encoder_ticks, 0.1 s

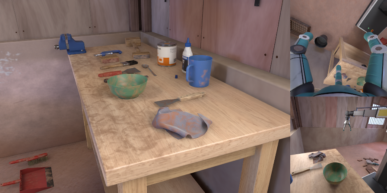R joints 62 122 120 0 -90 -150, 374 -600 239, 0 0 -100, 3 100 0, 139, tips 0 -78 147, 67 39 147, -67 39 147. Torso joints 885. Camera 575 -876 378, 30 87 -39, 94 -34 -3
2749,122,120,2047,1024,342,139,0,-78,147,67,39,147,-67,39,147,885

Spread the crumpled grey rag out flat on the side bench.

2702,123,121,2042,1024,434,121,0,-68,147,58,34,147,-58,34,147,885
